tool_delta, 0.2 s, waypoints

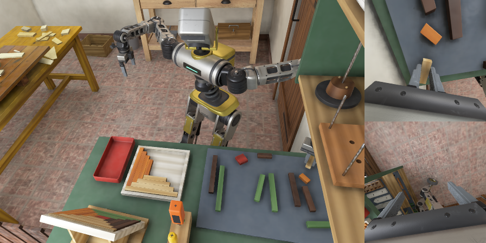R -393 874 1299, 0 100 0, 27 0 96, 110. L 493 1005 663, 0 100 0, -82 0 57, 21. Base. Camera 1049, -6 72 69, 100 8 0

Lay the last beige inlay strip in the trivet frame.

L513513485500500504491
